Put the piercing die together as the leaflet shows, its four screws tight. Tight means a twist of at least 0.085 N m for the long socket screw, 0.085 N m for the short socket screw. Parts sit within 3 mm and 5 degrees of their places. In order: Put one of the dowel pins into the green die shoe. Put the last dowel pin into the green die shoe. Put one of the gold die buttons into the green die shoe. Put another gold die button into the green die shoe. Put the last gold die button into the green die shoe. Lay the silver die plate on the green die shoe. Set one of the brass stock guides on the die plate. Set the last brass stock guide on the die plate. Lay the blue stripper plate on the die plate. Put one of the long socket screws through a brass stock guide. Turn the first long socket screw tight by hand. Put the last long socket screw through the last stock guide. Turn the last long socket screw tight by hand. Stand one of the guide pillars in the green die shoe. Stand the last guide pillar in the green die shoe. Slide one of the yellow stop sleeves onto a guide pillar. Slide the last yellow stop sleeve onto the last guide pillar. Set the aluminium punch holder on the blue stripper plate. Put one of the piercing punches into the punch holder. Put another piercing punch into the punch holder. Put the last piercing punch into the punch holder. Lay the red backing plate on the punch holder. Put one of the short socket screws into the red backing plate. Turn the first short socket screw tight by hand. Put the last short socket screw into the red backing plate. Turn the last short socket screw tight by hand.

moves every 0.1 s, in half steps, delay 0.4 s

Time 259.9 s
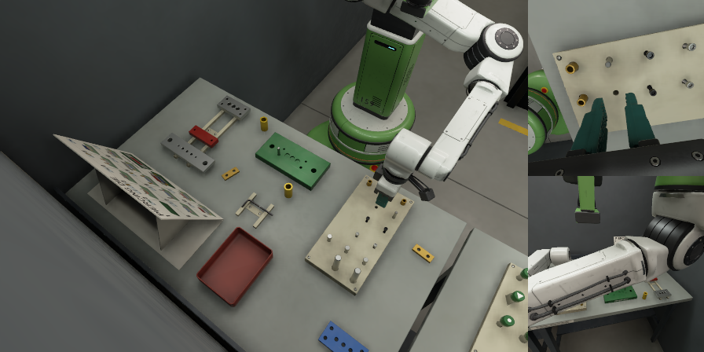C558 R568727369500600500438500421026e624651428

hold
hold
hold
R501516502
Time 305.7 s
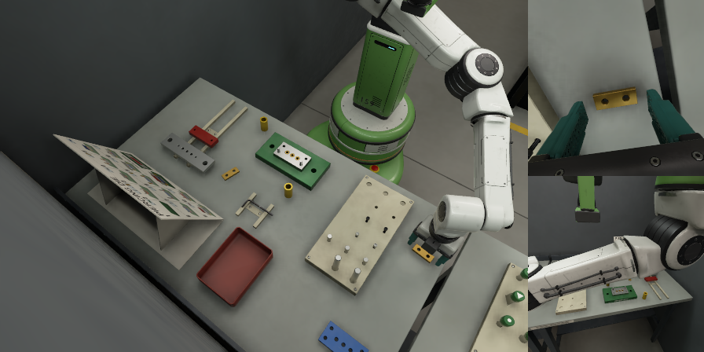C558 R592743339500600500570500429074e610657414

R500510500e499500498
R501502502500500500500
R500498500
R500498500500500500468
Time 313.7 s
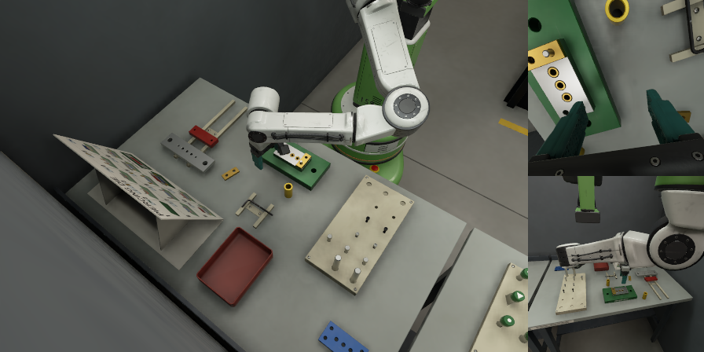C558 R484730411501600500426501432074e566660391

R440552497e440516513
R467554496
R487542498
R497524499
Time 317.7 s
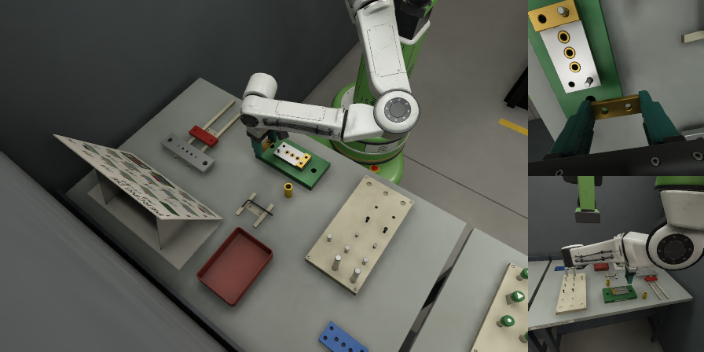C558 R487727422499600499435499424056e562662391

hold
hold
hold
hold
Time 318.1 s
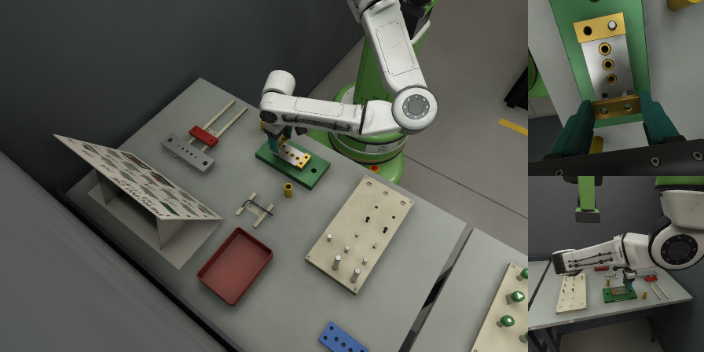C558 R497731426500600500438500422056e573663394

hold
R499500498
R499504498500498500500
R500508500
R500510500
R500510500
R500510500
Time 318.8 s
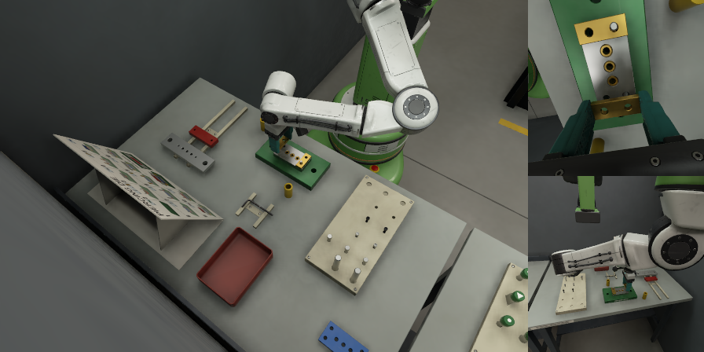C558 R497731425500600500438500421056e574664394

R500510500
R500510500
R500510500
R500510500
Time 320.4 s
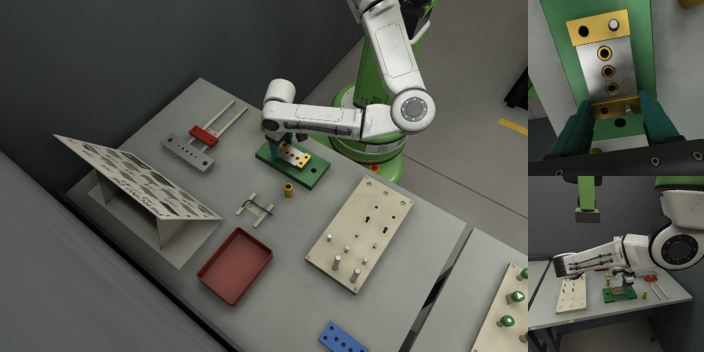C558 R497737425500600500439500421056e574666396

R500492500
R500482500
R500470500
R500462500
R500464500
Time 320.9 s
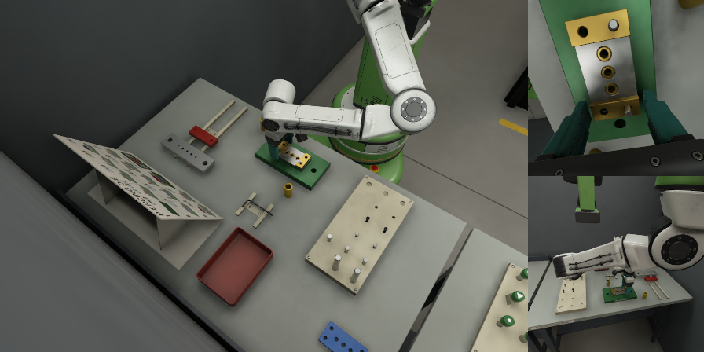C558 R497738425500600500439500421066e574667396

R501472502
R502484499
R500494500
hold
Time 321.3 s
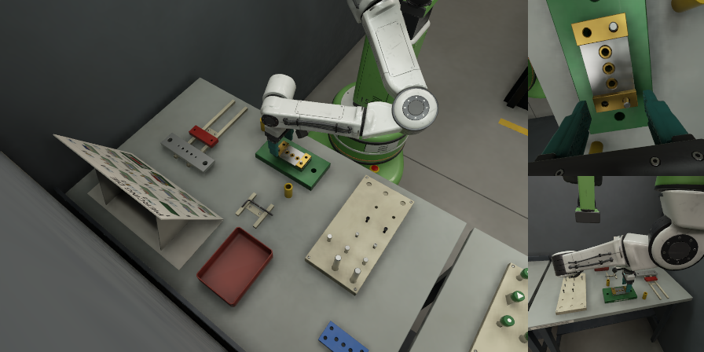C558 R497732425500600500439500421066e574664395

hold
hold
hold
hold
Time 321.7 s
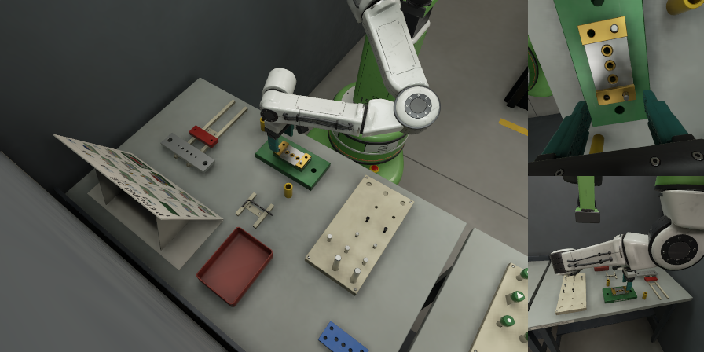C558 R497728425500600500439500421066e574663394

R499500503
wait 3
B502501500
B507505500
B513510500
B520514501
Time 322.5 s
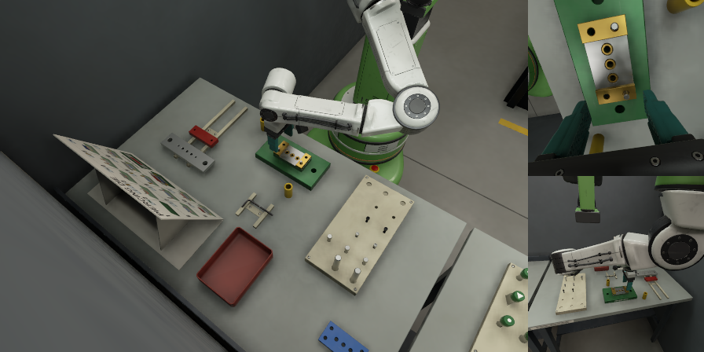C558 R497728426500600500439500421066e574663394

B526517501
B531521500
B534524501
B535525501
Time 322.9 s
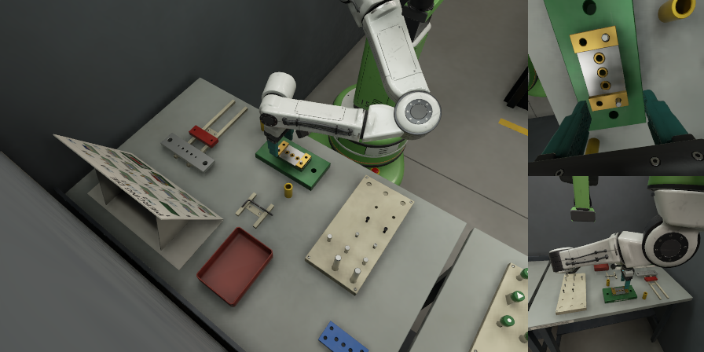C558 R497728420500600500439500421066e573663390

B536524501
B535523501
B531522501
B527519501
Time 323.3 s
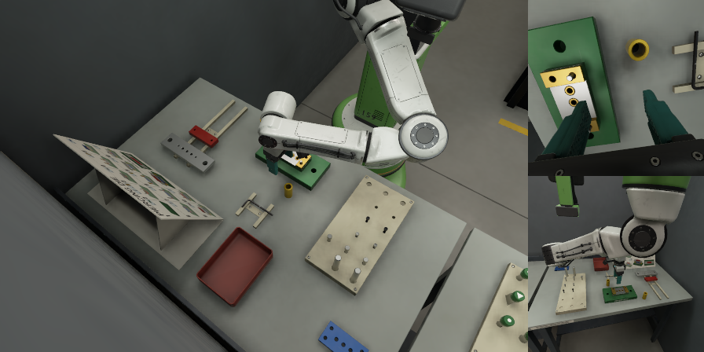C558 R496728403500600500439500421066e573663374

B521514500
B515510500
hold
hold
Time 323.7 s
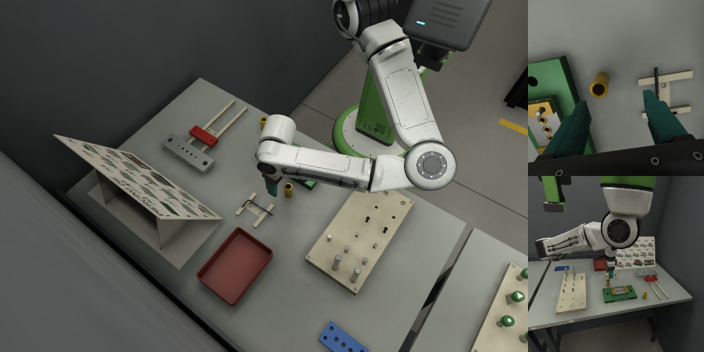C558 R496728385500600500439500421066e572663356

hold
hold
hold
hold
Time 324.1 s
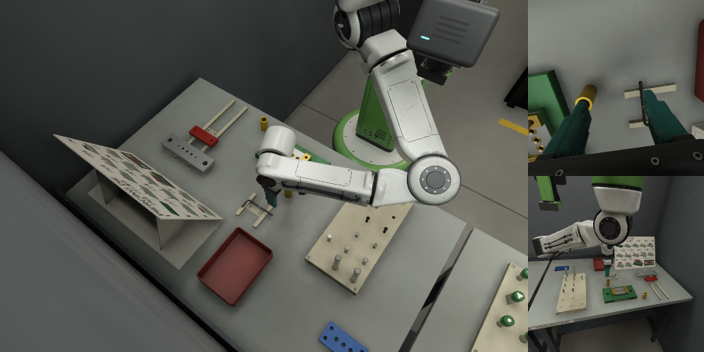C558 R495728379500600500439500421066e571663348

R502482496
R504464488
R514456461
R524460434500500500508
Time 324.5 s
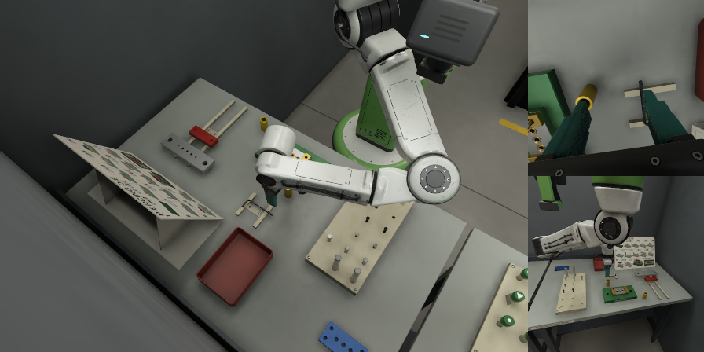C558 R495728379500600500439500421066e571663348

R533474410
R536488401500502500500
R539496395
R539496395
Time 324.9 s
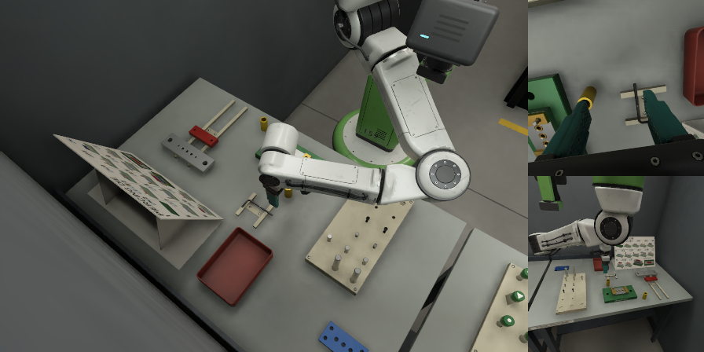C558 R498720371500600500439500421066e577656347

R539496395
R538498396
R538498396
R537496394e509480499
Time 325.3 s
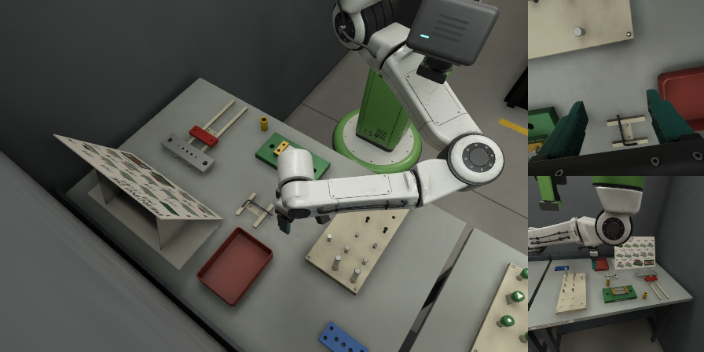C558 R506718349500600500438500421074e588649350

R538496396500502500500
R539496395
R539496395
R538498396
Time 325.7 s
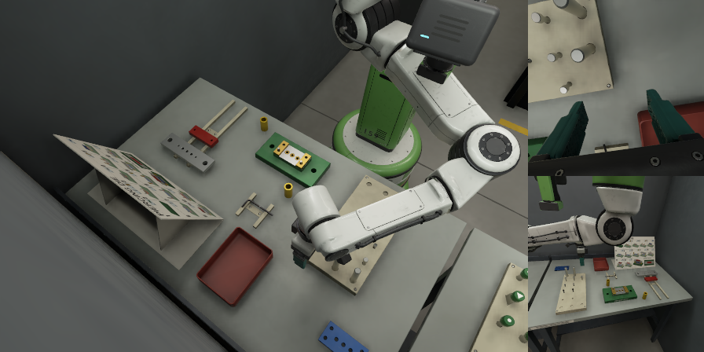C558 R513718329500600501438500421074e592647351

R536502397e475494485
R535510402497502499500e469496484
R530536417e463514485
R523566437e462534490
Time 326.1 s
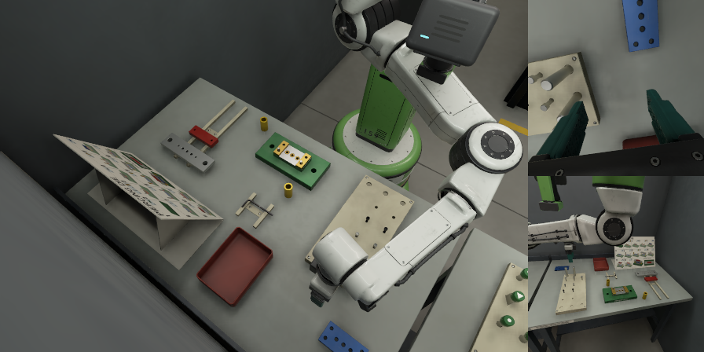C558 R522717306500600501437501422074e591644350

R514584461e462546495
R505586481e469544502
R500568493
R500546500
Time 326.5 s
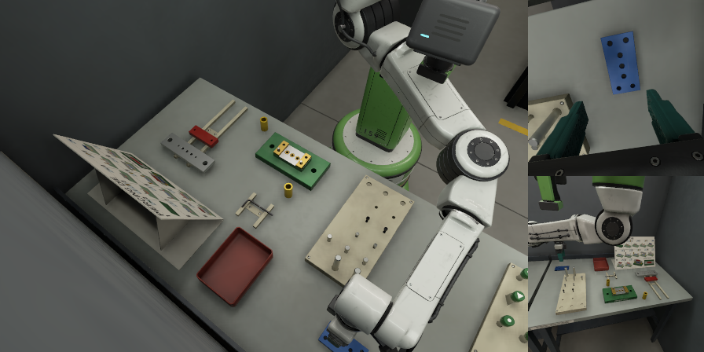C558 R529725285500600501437501423074e582647346

R498522501
hold
hold
hold
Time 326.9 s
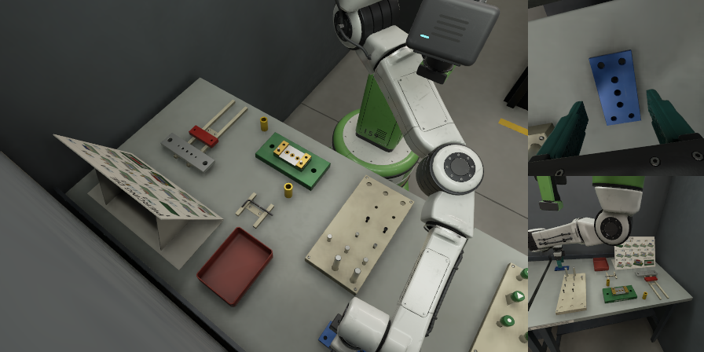C558 R530739283500600500437500423074e576655346

R500516500
R502532499
R500536500500498500500
R501528497
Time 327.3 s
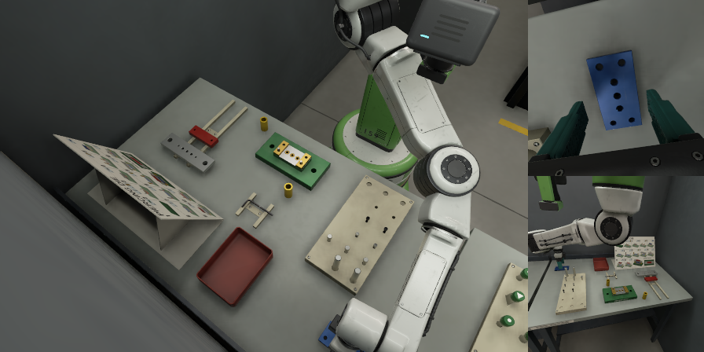C558 R530740283500600500437500423074e576655346

R500516500
hold
R500500500
R500500500500500500468
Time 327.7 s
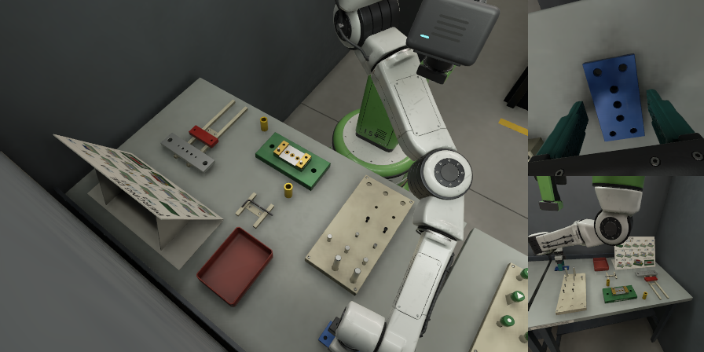C558 R531747282500600500437500422074e573659347

hold
hold
hold
hold
hold
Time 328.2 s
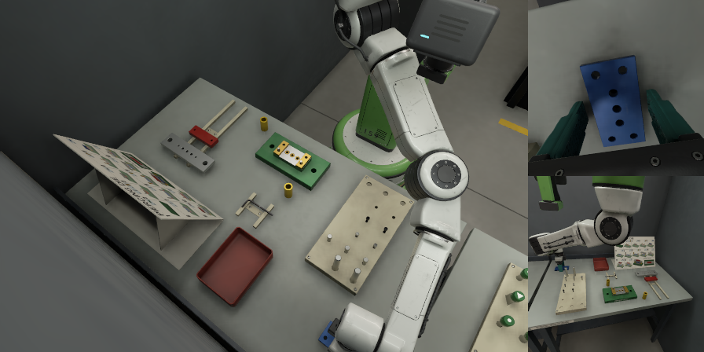C558 R530748282500600500437500422074e573659347

hold
hold
R500496500
R500486500
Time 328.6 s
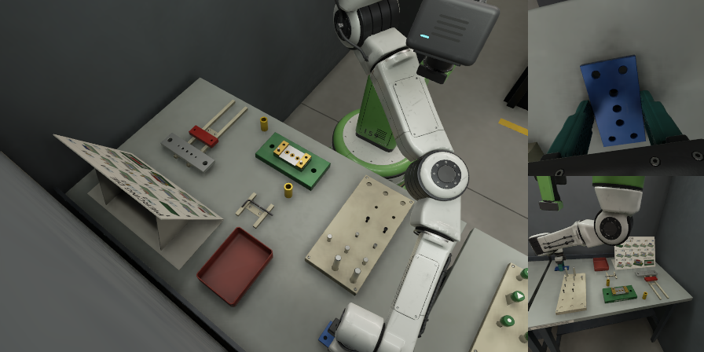C558 R530748282500600500437500422056e573659347

R500468500
R500444500
R500426500e527456495
R500414500e525450492
R500408500e525450495
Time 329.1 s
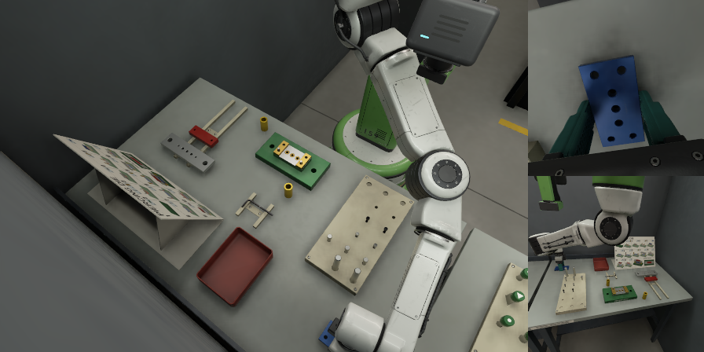C558 R530745282500600500437500422056e574658347

R500416500e521456497
R500428500e514464496
R500448500e511472498
R500466500
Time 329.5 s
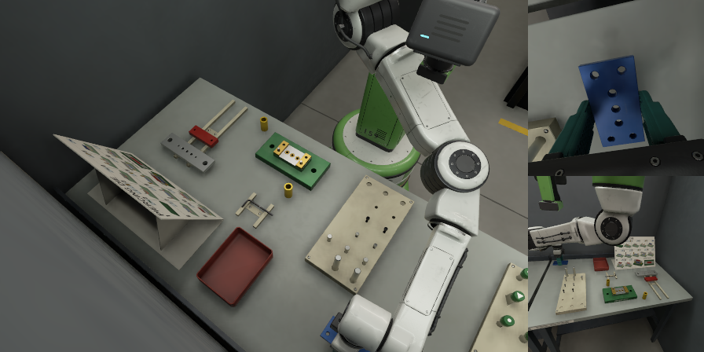C558 R530731282500600500437500422056e578651346

R500484500
hold
hold
hold
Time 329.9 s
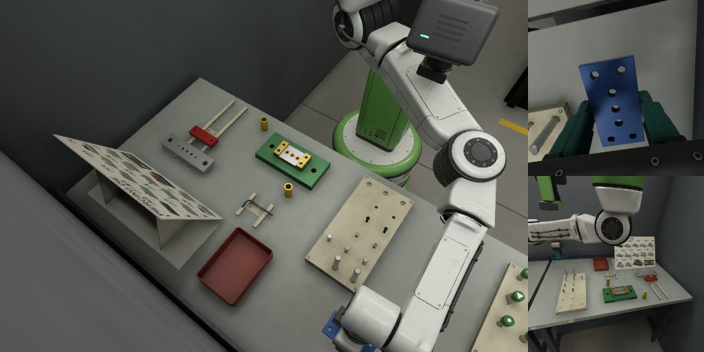C558 R530718282500600500437500422056e582643345

hold
hold
R502496499
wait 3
B498499500
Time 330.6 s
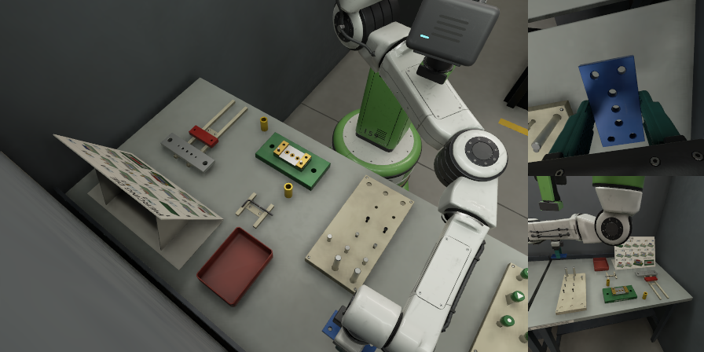C558 R530717282500600500437500422056e582643345

B490493500
B478485500
B468478499
B462473499
B458470499
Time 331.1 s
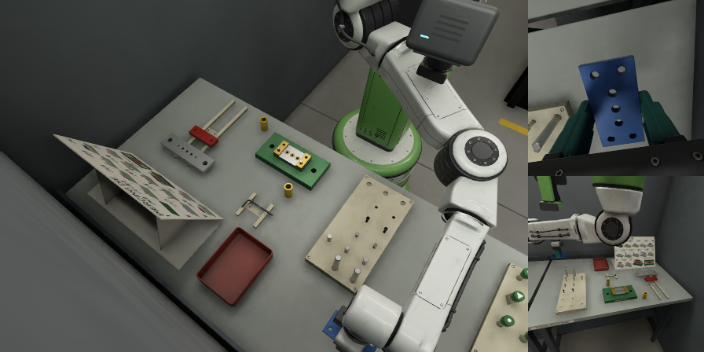C558 R531717284500600500437500422056e582643347

B456470499
B457471499
B463475499
B472481499
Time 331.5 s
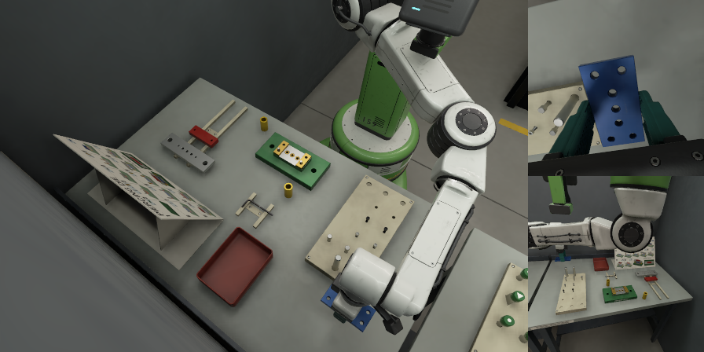C558 R531717305500600500437500422056e583643367

B482487500
hold
hold
hold
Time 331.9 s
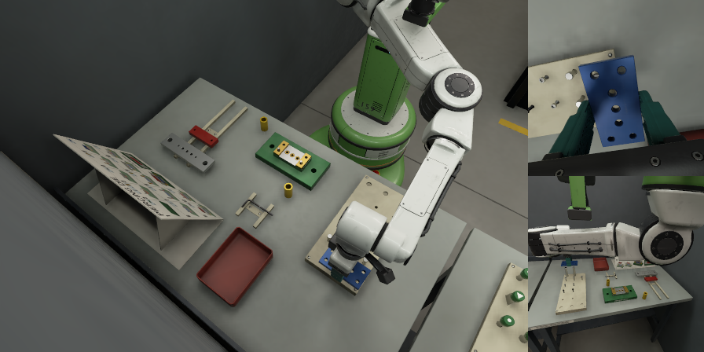C558 R532716324500600500437500422056e584643386

hold
hold
hold
hold
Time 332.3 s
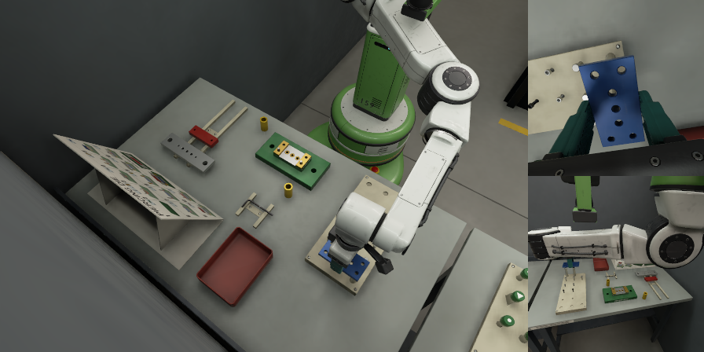C558 R532717326500600500437500422056e584643389

R495498519
R488498542
R482500567
R475500587
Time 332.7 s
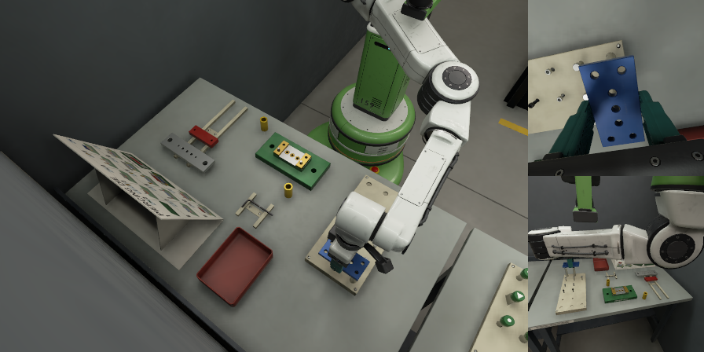C558 R532717326500600500437500422056e584643389

R471502604e538502521
R470500609e532500518
R470500609e523504514
R468502610e517510513
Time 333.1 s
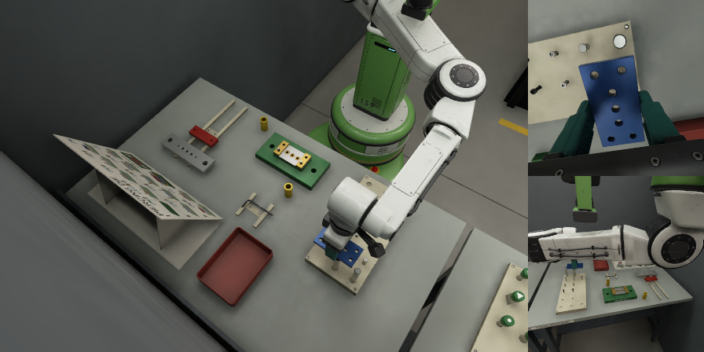C558 R529717337500600500437500422056e588643391

R468502610502498499500e512508509
R468502610e503512505
R470502609e499512503
R470502609501500502500e491516501
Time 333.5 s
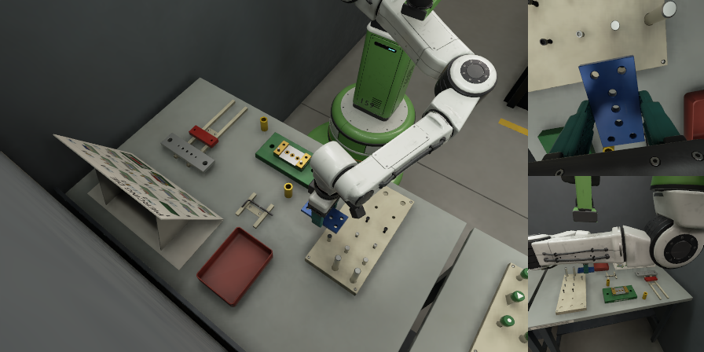C558 R522718363500600500437500422056e596645396

R467502608e484518496
R468502610
R470504609
R470510606502498499500
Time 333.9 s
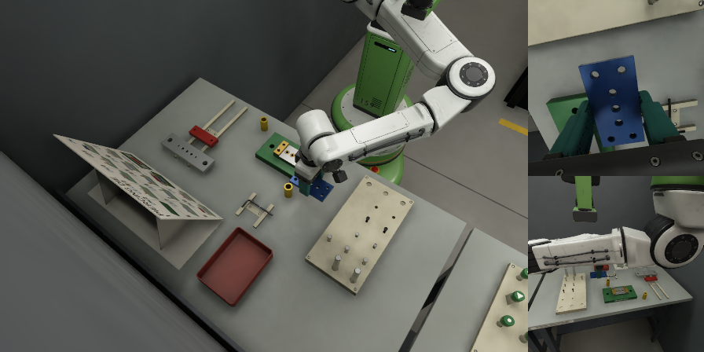C558 R516719383501600500438500422056e596647397

R474526588
R480542568500500500500
R489542539
R496532516
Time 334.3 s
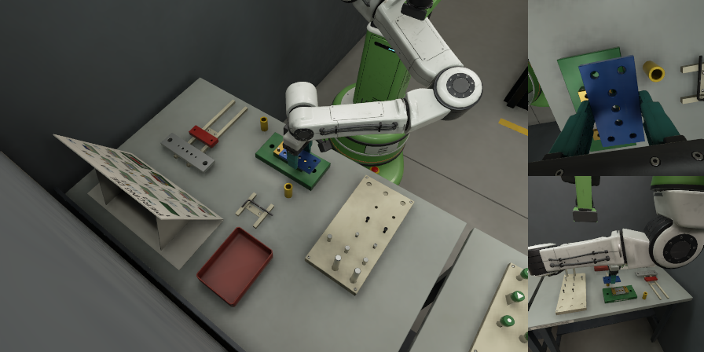C558 R508721409500600500438500421056e589654395

R499516503
hold
hold
hold
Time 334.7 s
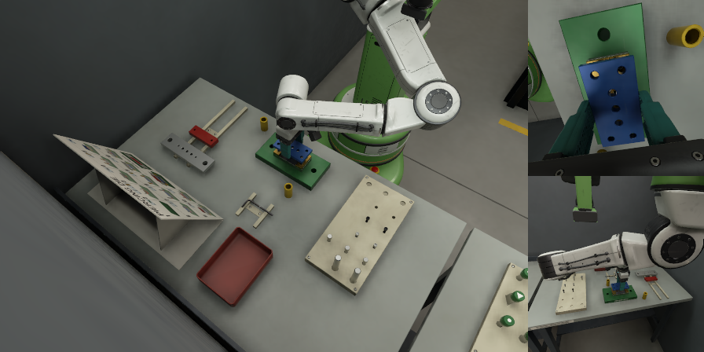C558 R506729419500600500438500421056e584661395

hold
hold
R501496502
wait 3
R499498503
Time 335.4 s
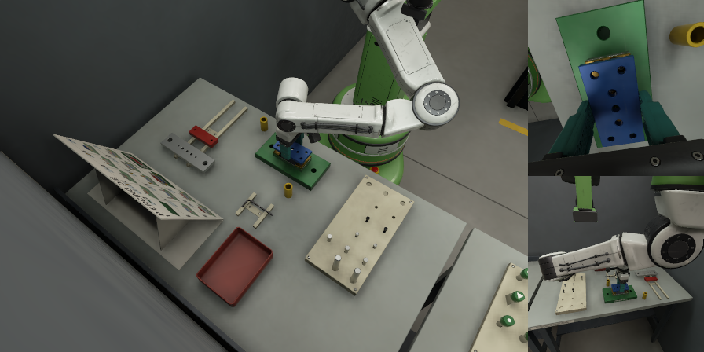C558 R505731419500600500438500421056e584662396

R499502503
R498504501
R500504500
R500506500
R500506500
R501506502
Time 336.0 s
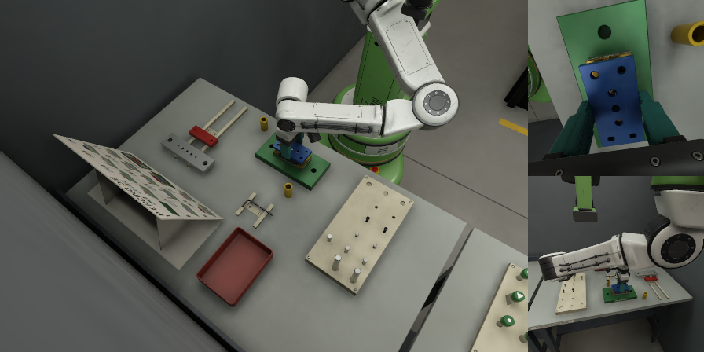C558 R505731419500600500438500421056e584663396

R501506502
R501506502
R498506501
R498504501
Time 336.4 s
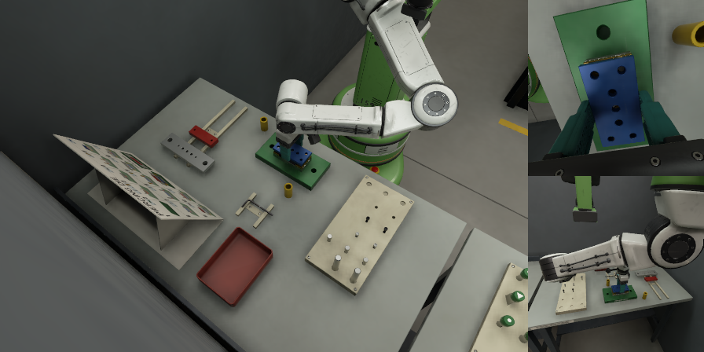C558 R505733419500600500438500421056e584663396

hold
R501500502
hold
hold
